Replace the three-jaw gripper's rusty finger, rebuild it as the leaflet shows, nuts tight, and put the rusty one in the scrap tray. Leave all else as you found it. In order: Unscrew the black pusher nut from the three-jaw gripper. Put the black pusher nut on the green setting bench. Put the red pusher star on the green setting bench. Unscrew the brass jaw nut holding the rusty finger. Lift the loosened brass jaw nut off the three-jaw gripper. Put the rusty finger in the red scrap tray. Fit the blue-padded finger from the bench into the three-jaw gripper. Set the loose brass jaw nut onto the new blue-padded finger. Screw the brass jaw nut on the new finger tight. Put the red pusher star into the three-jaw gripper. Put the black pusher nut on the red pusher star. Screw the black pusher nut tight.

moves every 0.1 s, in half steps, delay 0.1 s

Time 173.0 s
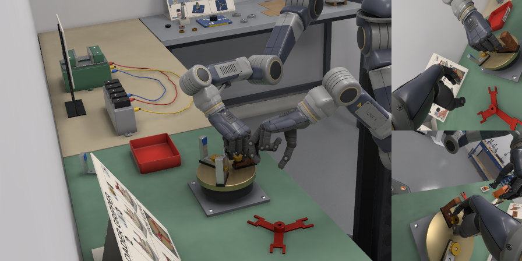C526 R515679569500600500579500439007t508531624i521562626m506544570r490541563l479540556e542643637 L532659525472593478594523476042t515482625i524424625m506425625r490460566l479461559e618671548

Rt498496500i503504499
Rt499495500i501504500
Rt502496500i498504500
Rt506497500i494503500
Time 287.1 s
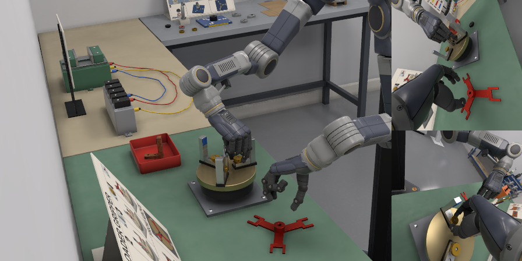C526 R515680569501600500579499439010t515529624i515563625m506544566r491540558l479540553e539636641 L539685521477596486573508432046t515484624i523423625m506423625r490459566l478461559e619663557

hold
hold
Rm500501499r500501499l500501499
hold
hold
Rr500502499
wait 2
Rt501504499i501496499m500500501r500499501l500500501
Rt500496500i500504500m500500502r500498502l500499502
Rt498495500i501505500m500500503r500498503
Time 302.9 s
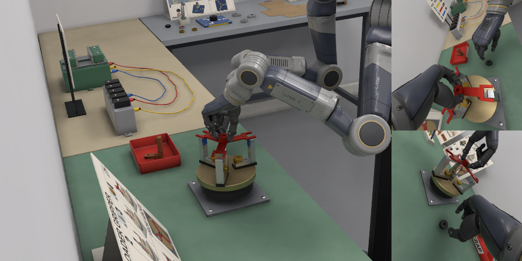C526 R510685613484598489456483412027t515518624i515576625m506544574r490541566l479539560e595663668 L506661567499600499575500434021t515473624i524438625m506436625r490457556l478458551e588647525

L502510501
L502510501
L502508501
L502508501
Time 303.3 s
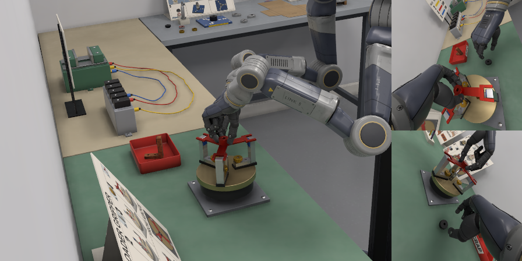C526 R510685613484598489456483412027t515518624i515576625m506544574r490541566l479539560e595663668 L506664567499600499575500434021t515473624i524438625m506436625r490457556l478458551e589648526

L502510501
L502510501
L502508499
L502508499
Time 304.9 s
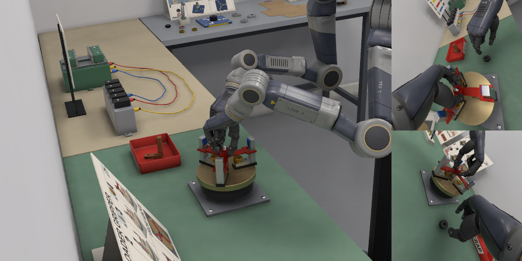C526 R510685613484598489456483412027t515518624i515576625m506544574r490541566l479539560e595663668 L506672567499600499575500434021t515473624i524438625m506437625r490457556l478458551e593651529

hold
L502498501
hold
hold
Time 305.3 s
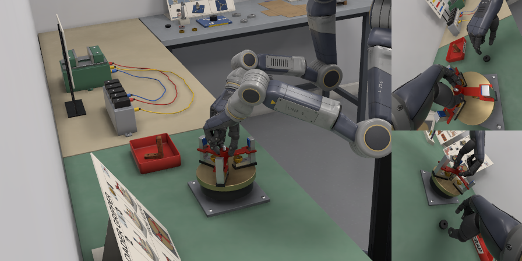C526 R510685613484598489456483412027t515518624i515576625m506544574r490541566l479539560e595663668 L507672567499600499575500434021t515473624i524438625m506437625r490457556l478458551e592651529

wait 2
Lt501494499i500502500m500503499
Lt500501500i500500501m500501500
Lt500502500i500499500m500499500
Lt500503500i500497500m500497500
Lt500503500i500496500m500496500
L502500499t500507500i500490500m500492500r500501502l500501501
Lt500508500i500485500m500490500r500500504l501502505
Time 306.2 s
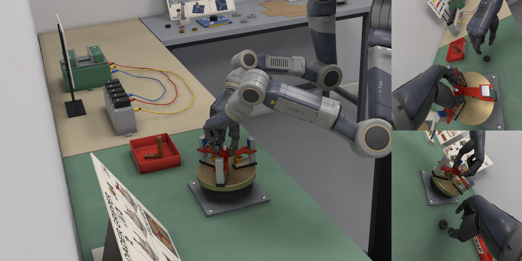C526 R510685613484598489456483412027t515518624i515576625m506544574r490541566l479539560e595663668 L507672567499600499575500434027t515476625i524435625m506434625r490457556l478458551e592651529

Lt500506500i499486499m501491500r500502506l500501503
L501500502i499489499r500501503l501502505
Li500498500r500500502l500501504
Li500502501r500500502
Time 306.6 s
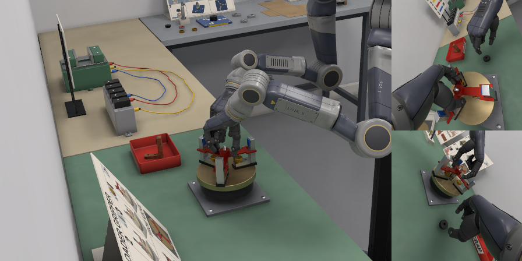C526 R510685613484598489456483412027t515518624i515576625m506544574r490541566l479539560e595663668 L507672567499600499575500434046t515483625i524421625m506424625r490458561l478459555e592651529

Li500504501l500500502
Li500503500r500500502
Lr500500502l501500501
hold
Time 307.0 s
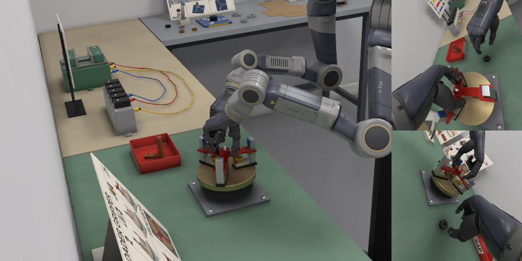C526 R510685613484598489456483412027t515518624i515576625m506544574r490541566l479539560e595663668 L506672567499600499575500434047t515484625i523422626m506423625r490459564l478461559e592651529

Lr500501501
Lr500501501
R500506500501500498500 L502490501
R495516497505500494500 L502476501
R492526494509500489500 L502464501
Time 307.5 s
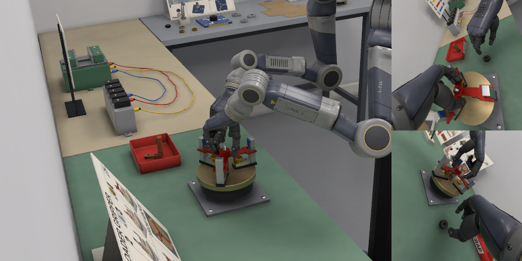C526 R510685613484598489456483412027t515518624i515576625m506544574r490541566l479539560e595663668 L506672567499600499575500434046t515484625i524423625m506423625r490459566l479461559e592651529

R489536493512500484500 L502458499
R489538493511500482500 L502458499501498502500
R492534494510500484500 L503464497500496508500
R495530497505500490500 L513468488500494515500
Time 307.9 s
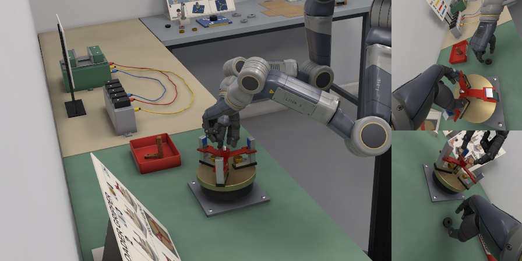C526 R508693612495600497454495411027t515518624i515576625m506544574r490541566l479539560e587663668 L506664567499600499576500435046t515484625i524423625m506423625r490460566l479461559e589648526

R500528500 L525470472498490521500
R502528501 L535476458497486526500
R504528501 L541484448500482527500
R502520501 L544490439500478527500
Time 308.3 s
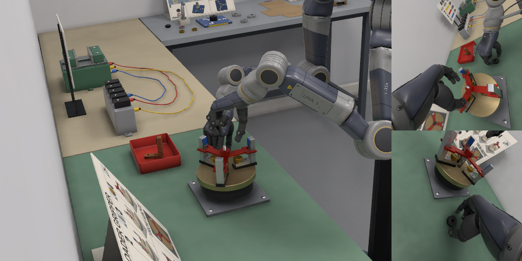C526 R507700611500600500454500411027t515518624i515576625m506544574r490541566l479539560e585663667 L510657561484599498579512440046t515484625i524423625m506423625r490460566l479461559e599653530

L547498429501474525500
L550504422501472518500
L552506417502470508500
L552508415501472498500
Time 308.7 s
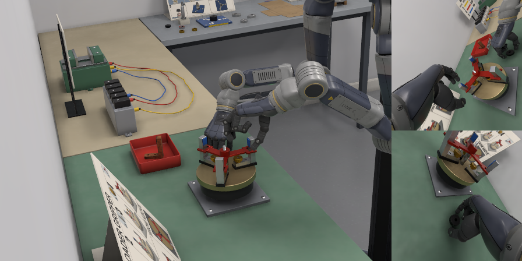C526 R507703611500600499454499411027t515518624i515576625m506544574r490541566l479539560e586663667 L518656548468595495585527454046t515484625i524423625m506423625r490460566l479461559e615662551

L549512420501474489500
L540510433502478485500
L529506451502486487500e506496465
L518504471500492492500
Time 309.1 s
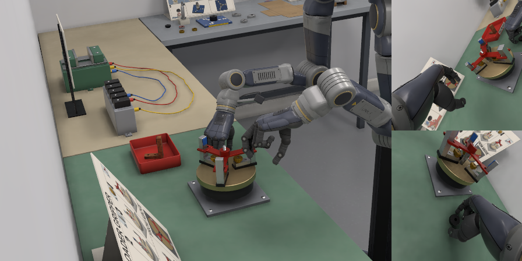C526 R507703611500600499454499411027t515518624i515576625m506544574r490541566l479539560e586663667 L530658529473596490594524474046t515484625i524423625m506423625r490460566l479461559e617663557

hold
L502498501499500498500
hold
Rt500505500i500495500
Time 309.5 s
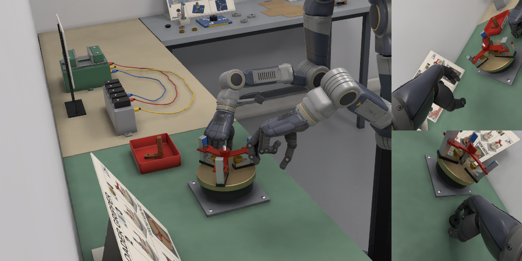C526 R507702611500600499454499411027t515518624i515576625m506544574r490541566l479539560e586663667 L532659525477597489595520478046t515484625i524423625m506423625r490460566l479461559e618662554

hold
Rt500505500i500495500
Rt500504500i500495500
Rt500503500i500495500
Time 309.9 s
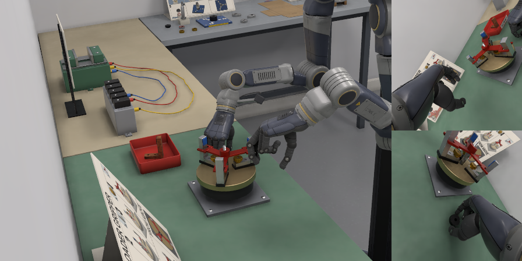C526 R507703611500600499454499411020t515522624i515572625m506544574r490541566l479539560e586663667 L532659525477597489595520477046t515484625i524423625m506423625r490460566l479461559e618662553

Rt500503500i500495500
Rt500503500i500495500
Rt500501500i500497499
Rt500505499i501494498m500500498r500500498l500500498
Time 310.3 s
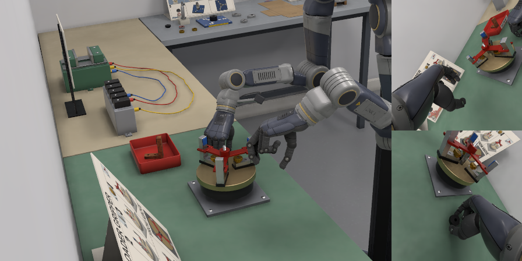C526 R507702611500600499454499411016t515525624i515567626m506544574r490541566l479539560e586663667 L532659525477597489595520477046t515484625i524423625m506423625r490460566l479461559e618662553

Rt500508498i501492497m500500497r500500497
Ri501493498m500500497l501500497
Rt501509498i501492498m500500497r500500497
Rm500500497r500500497l501500498
Rm500500497l500500498
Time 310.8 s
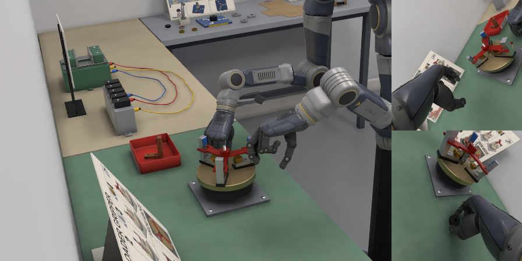C526 R507703611500600499454499411015t515525624i516566625m506544571r491541563l479539557e586663667 L532659525477597489595520477046t515484625i524423625m506423625r490460566l479461559e618662553

Rm500500497r499500497l500500498
R501490502
R501476502m500500497r500500497l500501498
R501458496
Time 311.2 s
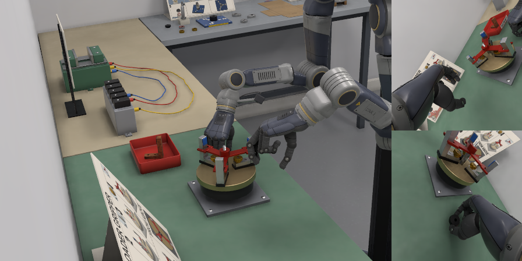C526 R507702611500600499454499411015t515525624i516566625m506544567r490540560l479540554e585663667 L532659525477597489595520477046t515484625i524423625m506423625r490460566l479461559e618662553

R501446483502500499500m500500497r500501498l500501498
R502434466
R501424449
R501420435m500501499r500501499l500501499
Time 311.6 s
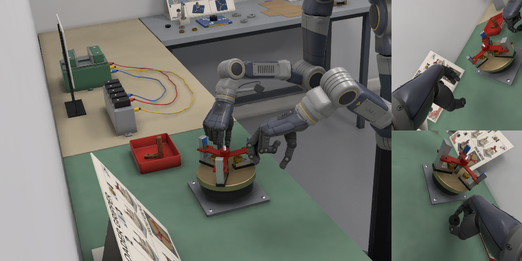C526 R507691607500600500454500411015t515525624i516566625m506544564r490541557l479541552e581662667 L532659525477597489595520477046t515484625i524423625m506423625r490460566l479461559e618662553

R499422429
R501426427
R502428424r499501499
R501430422
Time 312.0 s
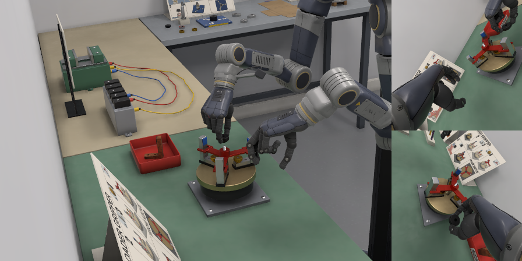C526 R507674592500600500454500411015t515525624i516566625m506545563r490542557l478542551e567659661 L532659525477597489595520477046t515484625i524423625m506423625r490460566l479461559e618662553

R501434420
R500444425
R501458433
R501478449
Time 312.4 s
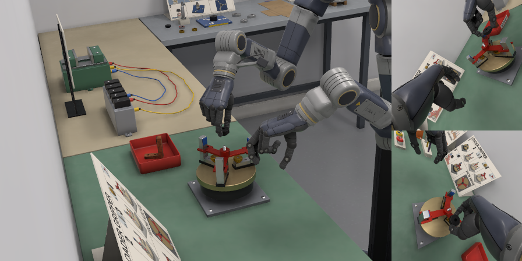C526 R506660575500600501454501411015t515525624i516566625m506545563r490542556l478542551e554651651 L532659525477597489595520477046t515484625i524423625m506423625r490460566l479461559e618662553

R503500468
R502516485
R501526498
R501524502
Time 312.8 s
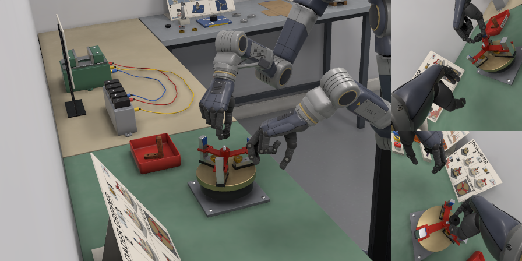C526 R506659566500600501454501411015t515525624i516566625m506545563r489542556l478542551e551648646 L532659525477597489595520477046t515484625i524423625m506423625r490460566l479461559e618662553

R501512504
hold
hold
hold
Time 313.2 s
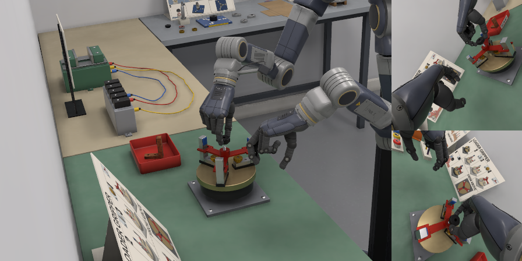C526 R506663566500600500454500411015t515525624i516566625m506545563r489542556l478542551e552649647 L532659525477597489595520477046t515484625i524423625m506423625r490460566l479461559e618662553

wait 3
R503498503
hold
hold
Ri500493499
R501500502500502500500
R501504502
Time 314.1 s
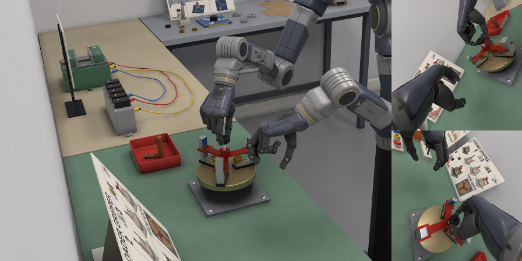C526 R506663566500600500454500411015t515526624i515567625m506545563r489542556l478542551e553649647 L532659525477597489595520477046t515484625i524423625m506423625r490460566l479461559e618662553

R501506502
R501508504
R501510504
R502510501
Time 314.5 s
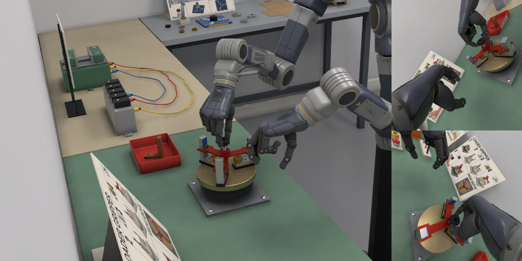C526 R506665567500600501453501412015t516526624i515567625m506545563r489542556l478542551e553650647 L532659525477597489595520477046t515484625i524423625m506423625r490460566l479461559e618662553

R502510501
R502510501
R501508504
hold
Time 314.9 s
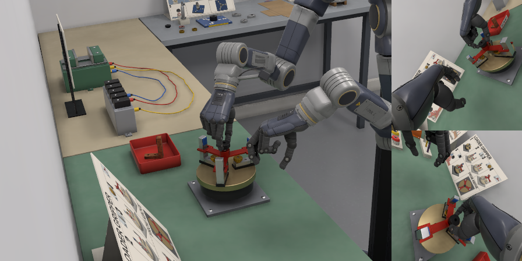C526 R506667566500600500453500411015t516526624i515567625m506545563r489542556l478542551e554651648 L532659525477597489595520477046t515484625i524423625m506423625r490460566l479461559e618662553

R501498502
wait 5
Ri501492498m500500501
Rt500499500i500501500m500500502r500500501l500500501
Rt500495500i500505500m500500503r500499502l500499502
Rt495496500i504504500r500499503
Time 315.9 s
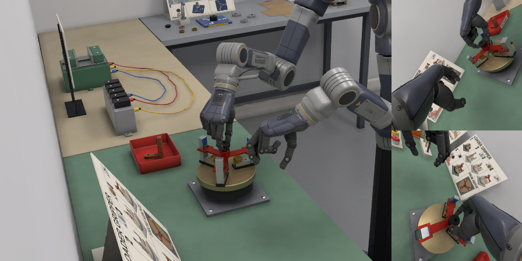C526 R506667566500600500453500412015t516526624i515567625m506545563r489542556l478542551e554651648 L532659525477597489595520477046t515484625i524423625m506423625r490460566l479461559e618662553

Rt489499500i511501500m500500502l501499502
Rt484505500i516495500m500500502r500500502l501500502
Rt485508500i514493500
Rt493509500i507492500m500500502r500500502
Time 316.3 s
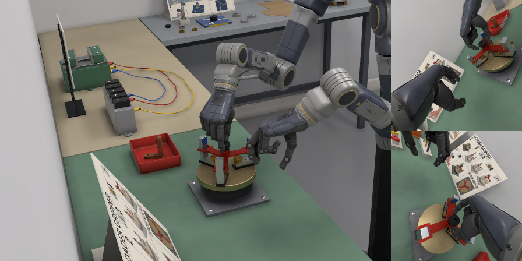C526 R506667566500600500453500412019t505523624i525569626m506545567r490541559l478541554e554651648 L532659525477597489595520477046t515484625i524423625m506423625r490460566l479461559e618662553

Rt501510500i499491499l500500501
Rt507511499i494489498
Rt509507500m500500501
Ri495493498
